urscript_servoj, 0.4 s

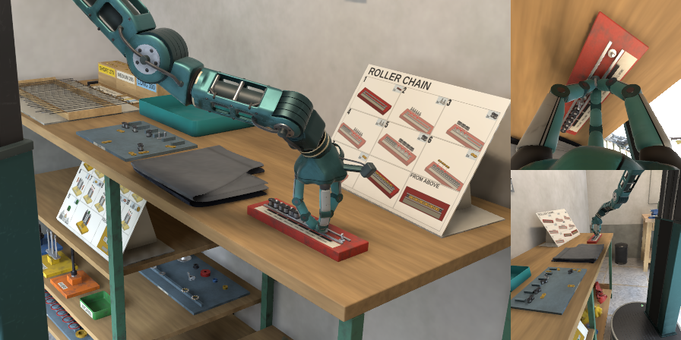R joints 79 39 40 42 -60 108, 252 -518 39, 7 -3 -100, -92 39 -7, 4, tips 0 -10 152, 9 5 152, -9 5 152. Torso joints 794. Base. Camera -835 -966 551, 83 45 -33, 49 -87 3
servoj([1.3826, 0.6829, 0.7065, 0.7367, -1.0385, 1.8874])
rq_move(248)
set_thumb([0.000, -0.010, 0.152])
set_index([0.009, 0.005, 0.152])
set_middle([-0.009, 0.005, 0.152])
set_torso([0.794])
set_base([0.000, 0.000, 0.0000])

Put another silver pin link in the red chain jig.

servoj([1.3522, 0.7449, 0.6048, 0.6655, -1.0136, 1.9258])
rq_move(252)
set_thumb([0.000, -0.007, 0.151])
set_middle([-0.008, 0.004, 0.152])
set_base([0.000, 0.000, 0.0002])
